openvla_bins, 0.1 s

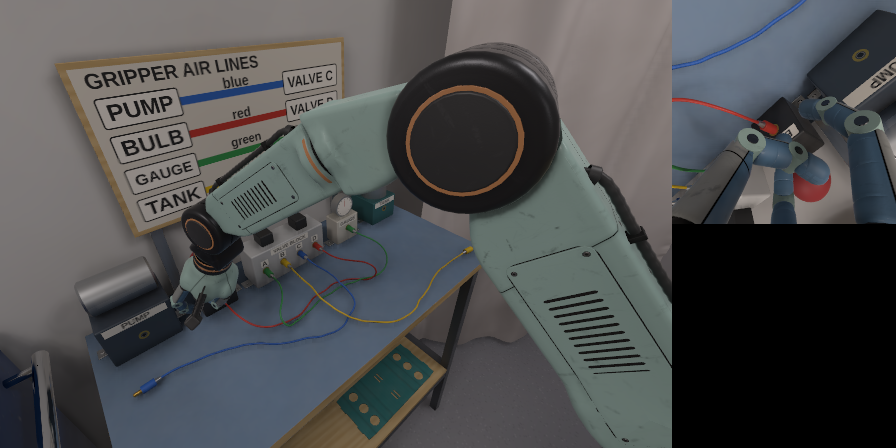R -253 155 621, -36 64 68, -79 -59 14, 36, tips 0 28 102, 22 12 147, -22 12 147. Base. Camera 564, -3 -83 -55

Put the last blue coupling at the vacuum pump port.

126 129 124 127 116 120 64 128 128 128 128 128 128 128 128 128 128 128 128
